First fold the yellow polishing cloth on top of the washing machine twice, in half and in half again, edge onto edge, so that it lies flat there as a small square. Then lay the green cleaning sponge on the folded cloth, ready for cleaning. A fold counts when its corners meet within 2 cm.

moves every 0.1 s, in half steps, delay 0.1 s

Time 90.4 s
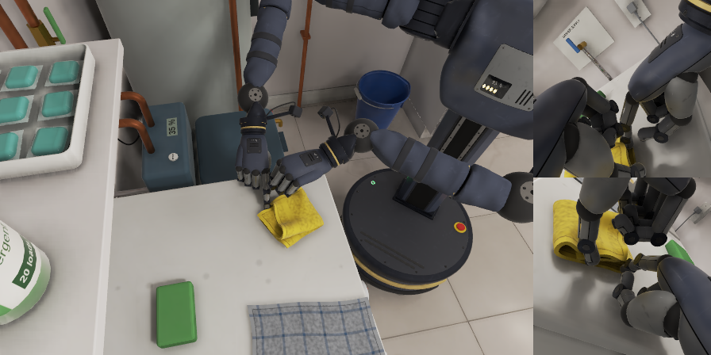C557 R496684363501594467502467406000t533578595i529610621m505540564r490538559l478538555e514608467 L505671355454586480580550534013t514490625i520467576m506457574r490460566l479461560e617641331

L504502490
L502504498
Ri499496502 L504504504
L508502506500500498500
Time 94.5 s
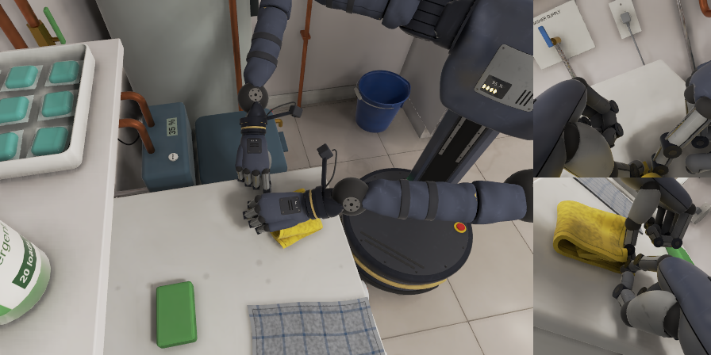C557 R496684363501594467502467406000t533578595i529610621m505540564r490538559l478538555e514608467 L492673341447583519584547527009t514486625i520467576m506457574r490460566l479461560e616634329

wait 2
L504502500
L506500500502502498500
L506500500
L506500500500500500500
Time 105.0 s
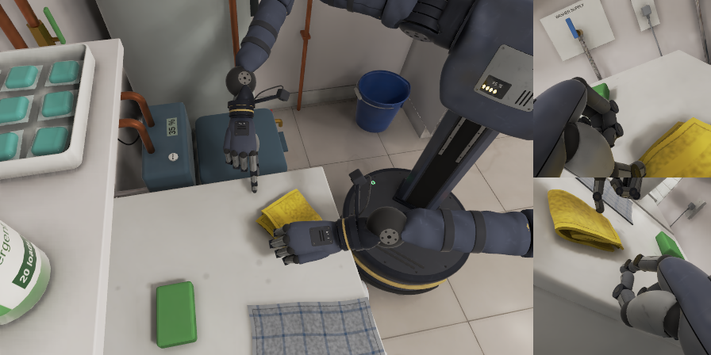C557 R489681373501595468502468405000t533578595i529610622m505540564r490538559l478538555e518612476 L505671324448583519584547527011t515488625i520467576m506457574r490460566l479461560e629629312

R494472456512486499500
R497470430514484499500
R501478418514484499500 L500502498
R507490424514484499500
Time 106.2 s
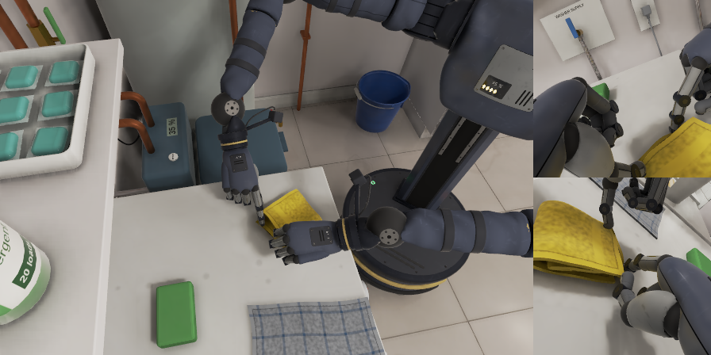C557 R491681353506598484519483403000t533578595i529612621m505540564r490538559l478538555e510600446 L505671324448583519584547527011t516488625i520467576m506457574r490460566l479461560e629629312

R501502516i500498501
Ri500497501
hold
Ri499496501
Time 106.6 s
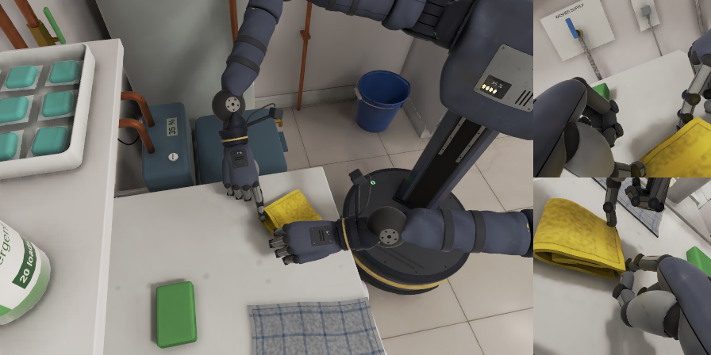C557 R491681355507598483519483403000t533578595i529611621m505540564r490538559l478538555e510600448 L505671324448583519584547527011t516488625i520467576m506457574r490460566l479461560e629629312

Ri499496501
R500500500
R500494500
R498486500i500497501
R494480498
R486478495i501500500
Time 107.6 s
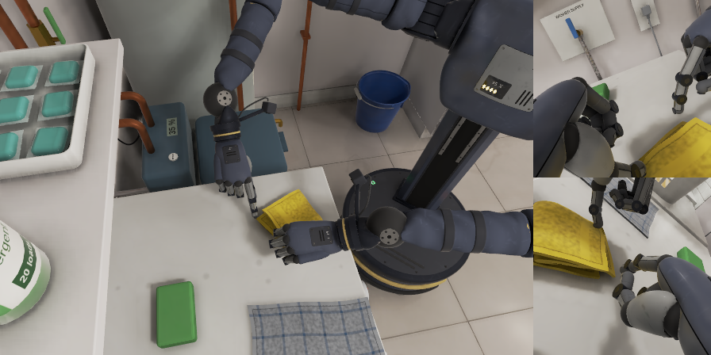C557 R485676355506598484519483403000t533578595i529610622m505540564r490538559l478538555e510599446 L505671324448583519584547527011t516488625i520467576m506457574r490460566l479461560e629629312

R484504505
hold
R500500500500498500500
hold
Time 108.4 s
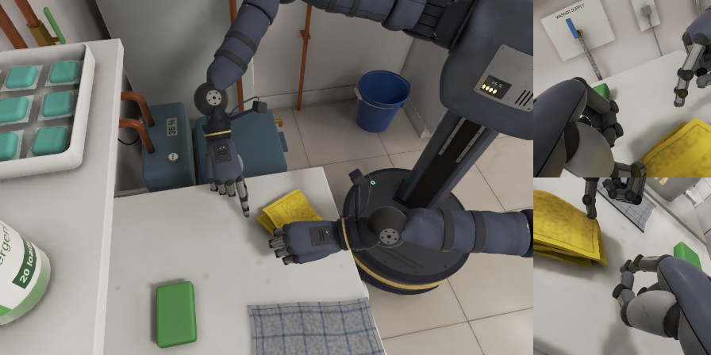C557 R482677356507598484519483403000t533578595i529610622m505540564r490538559l478538555e510600446 L505670324447583519584547527012t515489625i520467576m506457574r490460566l479461560e630630312

L508470498
L520462495
L528462489e525476473
L522474493e519480481
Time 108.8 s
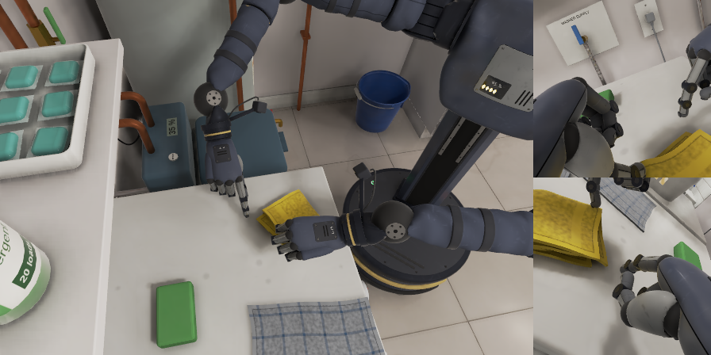C557 R482677356507598484519483403000t533578595i529610622m505540564r490538559l478538555e510600446 L508663323447583518584548527012t515489625i520467576m506457574r490460566l479461560e634626308

hold
hold
hold
hold
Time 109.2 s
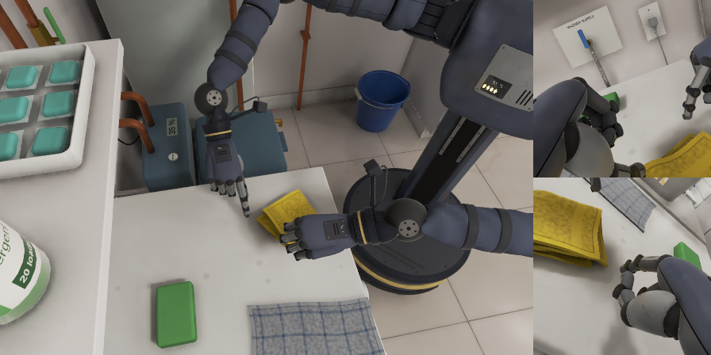C557 R482677356507598484519483403000t533578595i529610622m505540564r490538559l478538555e510600446 L510661323447583519584548527012t515489625i520467576m506457574r490460566l479461560e634625307

R508490510496508502500 L508484490498496500500
R515478523490516504500 L517466483494494498500
R523466535484522505500 L525450473488490497500
R526462539482526505500 L531446467486488495500
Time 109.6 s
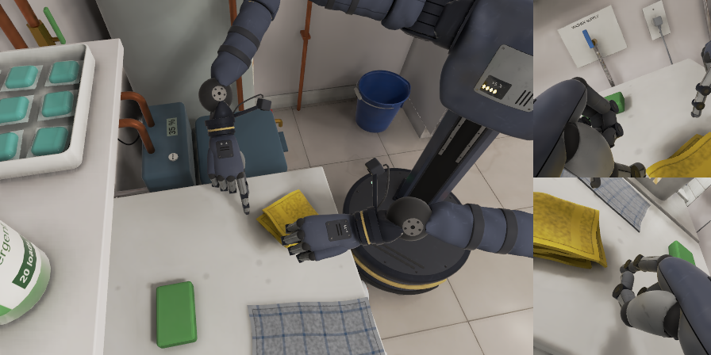C557 R484674359504598479512478403000t533578595i529610622m505540564r490538559l478538555e512599458 L512657320447584514583548528013t515489625i520467576m506457574r490460566l479461560e637622304

R523468533484524505500e530530593 L534454463488490495500
R517474525486520505500e529548579 L530464463490492498500
R517478519486516505500 L528474465490492498500
R522478509486514503500e532588559 L527476467490492498500e525476485
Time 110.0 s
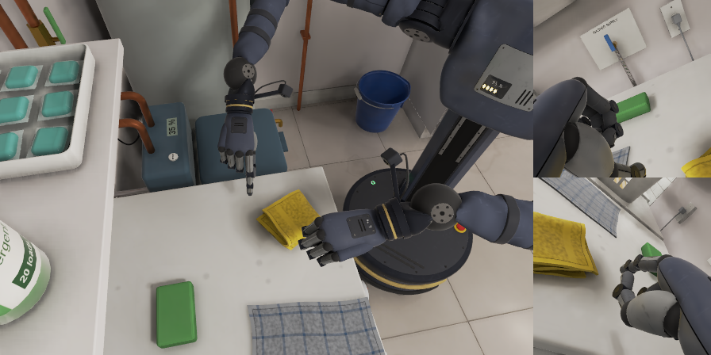C557 R488667365495594467497466406000t533578595i529610622m505540564r490538559l478538555e518609476 L519648312449586503582548531013t515489625i520467576m506457574r490460566l479461560e643617300

R518476511486518503500e536606552 L532478465490492498500e525476483
R509476516486522505500e538598540 L534480461490492498500
R505474516486526505500 L538482454490490496500
R508468506482528505500 L544484446488488495500
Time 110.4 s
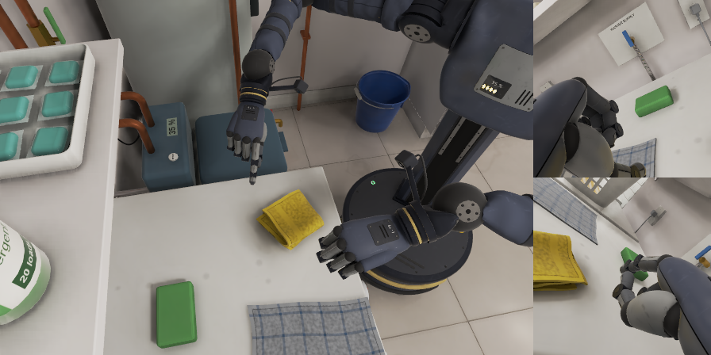C557 R491662367487590457485456412000t533578595i529610622m505540564r490538559l478538555e526629485 L526643303450587493581549532013t515489625i520467576m506457574r490460566l479461560e650613297

R504470494482530503500 L544488448488490497500
R499472480482530499500 L538494456490492498500
R488474463484532493500 L528498465494494498500e524492491
R476478449484532489500 L519500475496496498500e516490495
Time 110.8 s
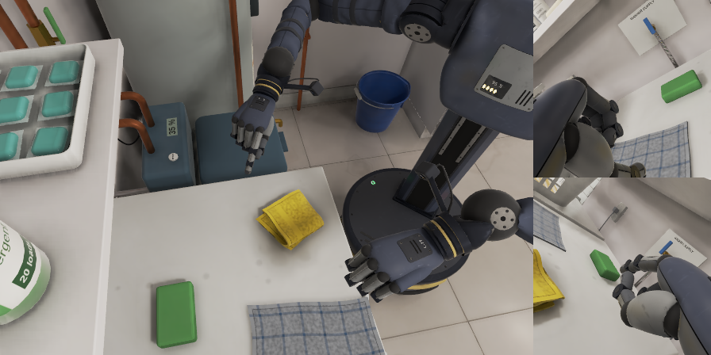C557 R491655365476583450467445423000t533578595i529610622m505540564r490538559l478538555e528640483 L535641293453587483580550534013t515489625i520467576m506457574r490460566l479461560e657611294

R471482439487528487500 L511500484
R469488435491524486500e478554413
R467488429493522482500e482556397
R461492418493520480500
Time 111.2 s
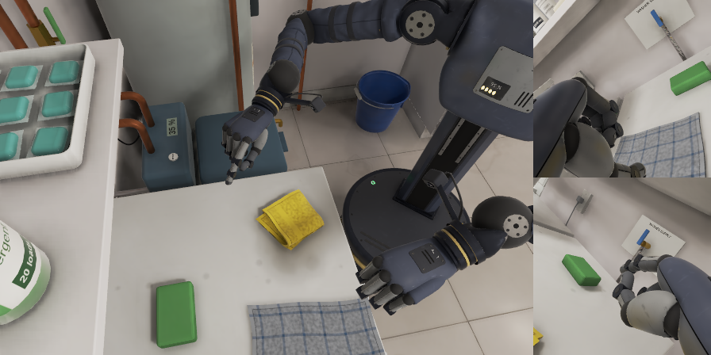C557 R484652349476582449444445438000t533578595i529610622m505540564r490538559l478538555e523651465 L537641290454587481580550534013t515489625i520467576m506457574r490460566l479461560e658610294

R458498410493520478500
R456500406493520476500 L500500500
R456504406493520476500
R454508408493520476500
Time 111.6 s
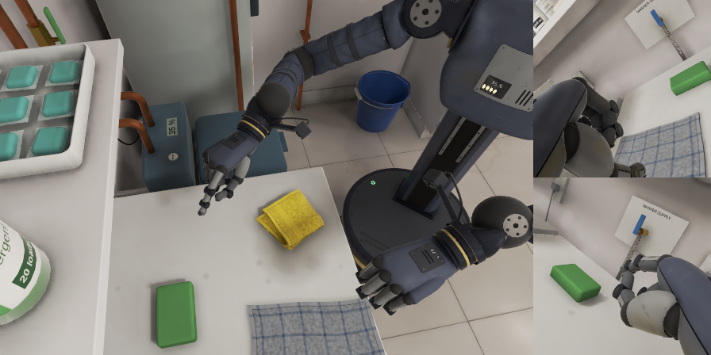C557 R476652332482584448429453448000t533578595i529610622m505540564r490538559l478538555e521659437 L537641290454587481580550534013t515489625i520467576m506457574r490460566l479461560e658610294

R454514410495520476500
R454520410495520476500
R454524412493522478500
R454530414493522478500
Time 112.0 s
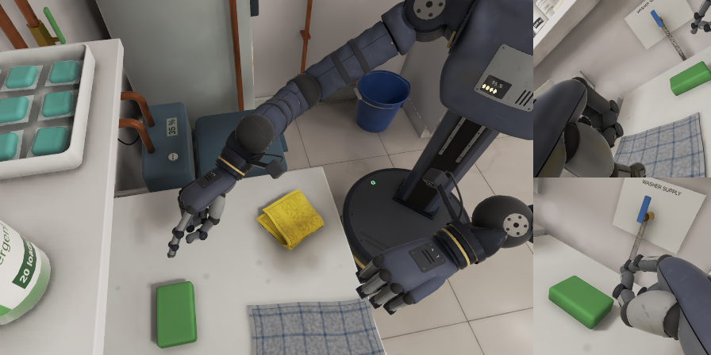C557 R467655311491584447414466461000t533578595i529610622m505540564r490538559l478538555e524655411 L537641290454587481580550534013t515489625i520467576m506457574r490460566l479461560e658610294

R457534420493522480500
R465534430495520482500
R470532443495518486500
R476526457494514490500
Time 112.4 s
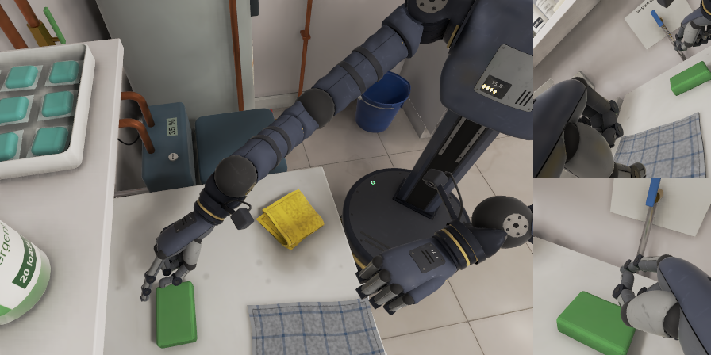C557 R459662294496583445405479475000t533578595i529610622m505540564r490538559l478538555e529645391 L537641290454587481580550534013t515489625i520467576m506457574r490460566l479461560e658610294

R483520473496510492500
R490512490
hold
hold
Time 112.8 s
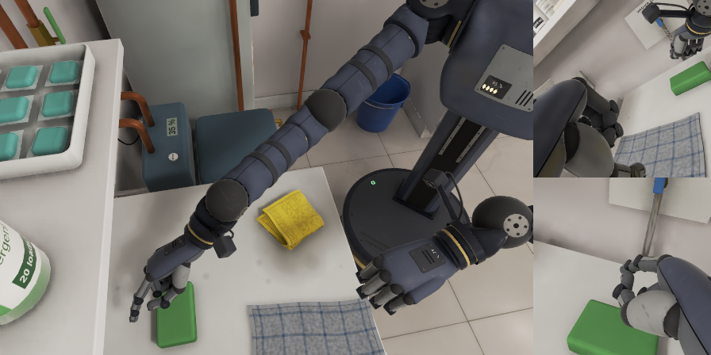C557 R457665289496583444403483481000t533578595i529610622m505540564r490538559l478538555e531639385 L537641290454587481580550534013t515489625i520467576m506457574r490460566l479461560e658610294

hold
hold
hold
Rt500496505i499500500m500499502
Rt498477521i497499501m500498518r500496508l500499502
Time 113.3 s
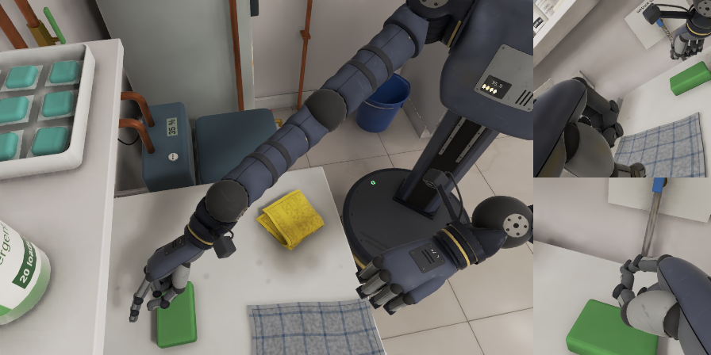C557 R456665289496583444403483481000t533578596i528610622m505540564r490538559l478538555e531639385 L537641290454587481580550534013t515489625i520467576m506457574r490460566l479461560e658610294

Rt491442532i494496503m499519549r499504539l501495519
Rt488421522i494496502m499549556r498536560l498513546
Rt486436508i496496502m499560540r498570550l493550549
Rt489463497i498499500m499548513r498564523l491568527
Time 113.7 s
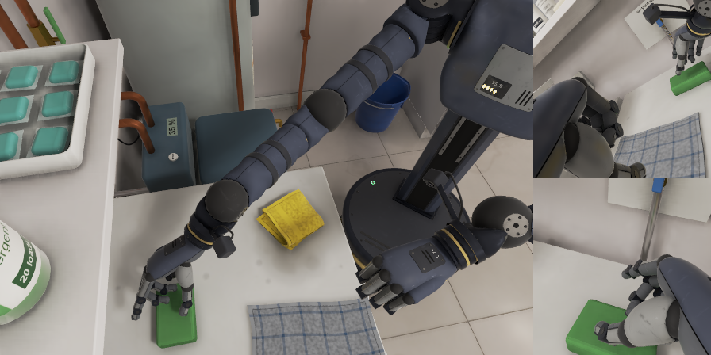C557 R456665289496583444403483481075t522504627i522606624m504581625r489569620l476550602e531639385 L537641290454587481580550534013t515489625i520467576m506457574r490460566l479461560e658610294

Rt494485497m500523501r499536502l497549503
Rt497493498m500511499r500512498l500523493
Rl501508496
Rl500505497
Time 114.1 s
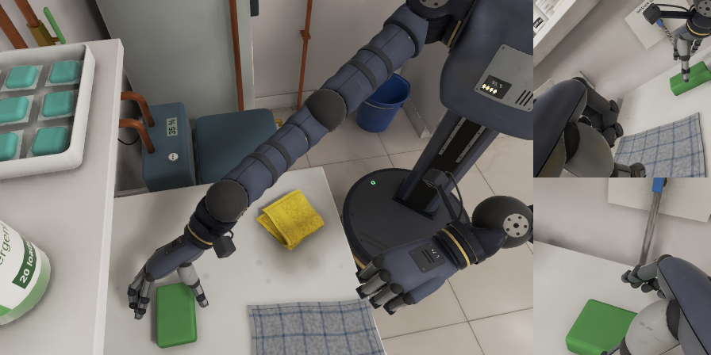C557 R456665289496583444403483481096t515488623i521602625m504606626r488607622l472603603e531639385 L537641290454587481580550534013t515489625i520467576m506457574r490460566l479461560e658610294

hold
R500510500
R500524500
R500536498
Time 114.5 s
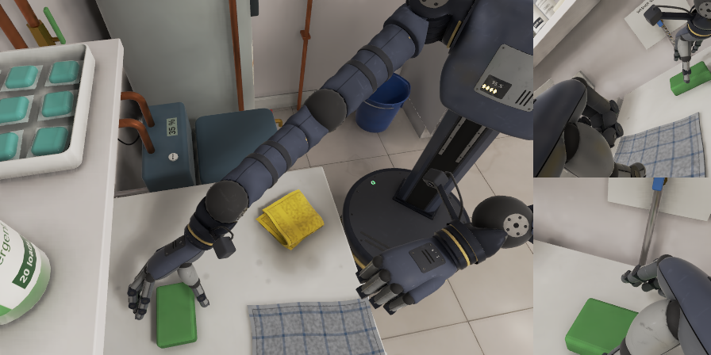C557 R456668289496582444403483481096t515488623i521602625m504606626r488607622l473602604e531640385 L537641290454587481580550534013t515489625i520467576m506457574r490460566l479461560e658610294

R500540498
R500534500
R500526502
R500514502
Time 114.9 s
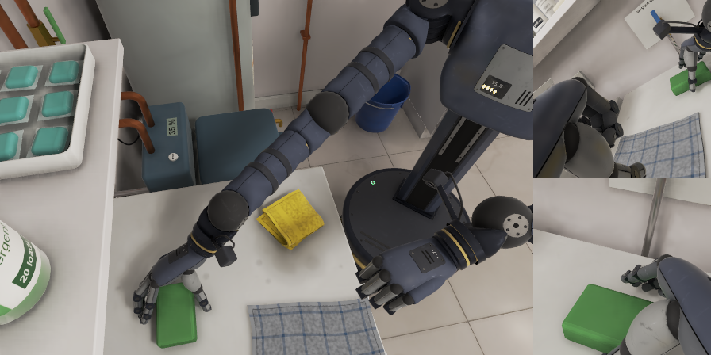C557 R456675289496582444403483481096t515488623i521602625m504606626r488607622l473602604e532640384 L537641290454587481580550534013t515489625i520467576m506457574r490460566l479461560e658610294

R502506500
hold
hold
R500498500t500502501i501500500m500497500r500498500l500497502
Rt500511502i500492500m500489500r500489500l500490505
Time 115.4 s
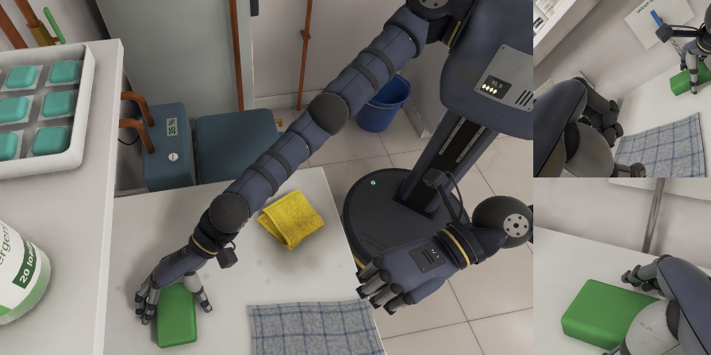C557 R456676289496583444403483481096t515488623i521602626m504606626r488607622l473602604e532641384 L537641290454587481580550534013t515489625i520467576m506457574r490460566l479461560e658610294

Rt500512502i500491500m500489500r500488500l500490505
Rt500513501i500492499m500489500r500488500l500491504
Ri500492499m500488500r500488500l500488502
Ri500490500m500488500r500488500l500488501
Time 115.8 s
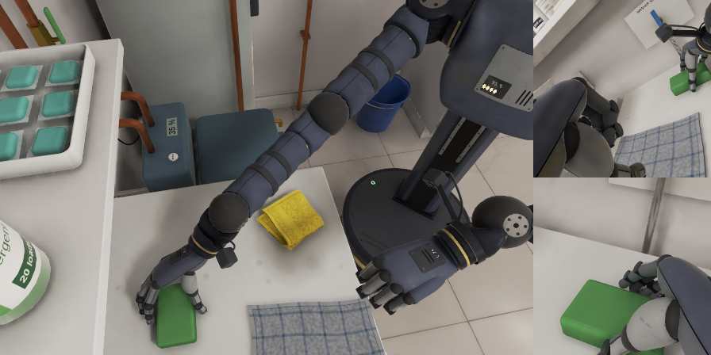C557 R456675289496583444403483481075t515502627i521591626m504593626r488593622l472590609e532640384 L537641290454587481580550534013t515489625i520467576m506457574r490460566l479461560e658610294

Rt500503498i500489500m500488500r500488500
Rt500508499i500490500m500494500r500495500l500498499
Rt500511500i500495500m500495500r500495500l500499500
Rt500513500i500495500m500495500
